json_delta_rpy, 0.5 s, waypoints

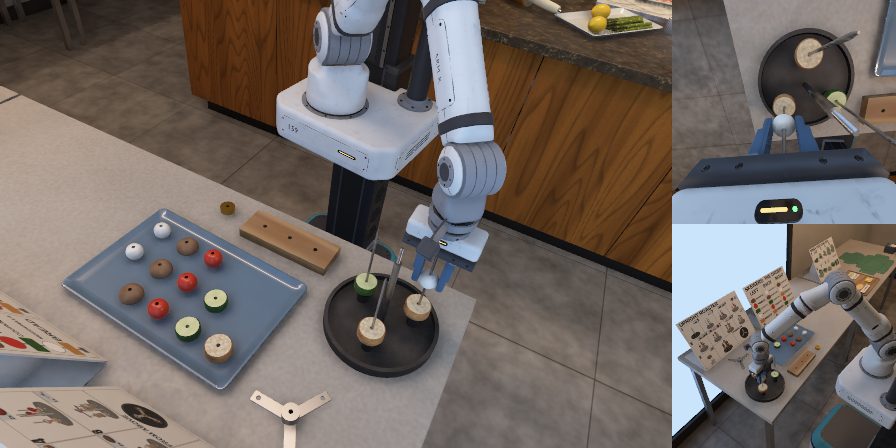R 419 436 135, 0 0 -100, 11 -99 0, 31. Base. Camera 931 534 708, -63 -35 -70, -57 82 10

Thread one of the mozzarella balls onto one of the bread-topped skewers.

{"arm": {"position": {"x": -0.1, "y": -0.2, "z": -0.8}, "rotation": {"roll": 0.2, "pitch": -0.1, "yaw": -0.2}, "grip": 0.39}, "base": {"forward": 0.6, "left": 0.0, "turn_left": 0.0}}
